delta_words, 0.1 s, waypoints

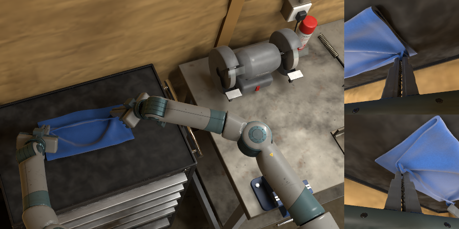R -8 1748 923, -53 78 32, -52 0 -85, 3. L -250 1746 841, 4 71 71, -100 0 6, 3. Camera 2753, 10 88 47, 99 -12 0

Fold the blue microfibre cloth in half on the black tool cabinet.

R left 1 open 10 L tipaway 0 open 10
